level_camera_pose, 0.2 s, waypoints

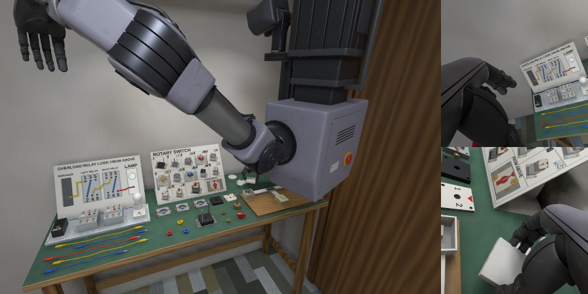R 193 671 1216, 0 100 0, -96 0 26, 52, tips 14 12 124, 23 79 125, 5 79 125, -12 43 56, -28 40 51. L -380 7 551, 0 100 0, 66 0 -75, 96, tips 15 12 123, 26 -105 124, 5 -106 125, -16 -106 122, -40 -102 103. Base. Camera 746, 0 35 94, 100 -1 0
R548668554500600500404500526052t500500500i500500500m500500500r500500500l500500500 L405502388500600500566500425096t500500500i500500500m500500500r500500500l500500500 B500500500

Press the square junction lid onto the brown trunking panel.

R547668549499600500401499512037t502530494i499484497m500485497
